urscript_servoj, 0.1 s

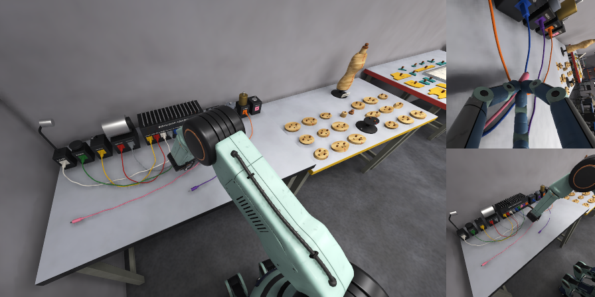R joints -19 52 88 91 -63 25, 617 -3 46, 49 -75 -44, -60 -66 45, 3, tips 0 -9 147, 8 4 147, -8 5 147. Torso joints 255. Base. Camera 47 181 681, 62 -24 -75, -37 -93 0
servoj([-0.3329, 0.9057, 1.5439, 1.5826, -1.1025, 0.4363])
rq_move(250)
set_thumb([0.000, -0.009, 0.147])
set_index([0.008, 0.004, 0.147])
set_middle([-0.008, 0.005, 0.147])
set_torso([0.255])
set_base([0.000, 0.000, 0.0000])

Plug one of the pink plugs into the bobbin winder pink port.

servoj([-0.3342, 0.9053, 1.5430, 1.5801, -1.1108, 0.4343])
rq_move(255)
set_thumb([0.000, -0.008, 0.147])
set_index([0.007, 0.004, 0.147])
set_middle([-0.007, 0.004, 0.147])
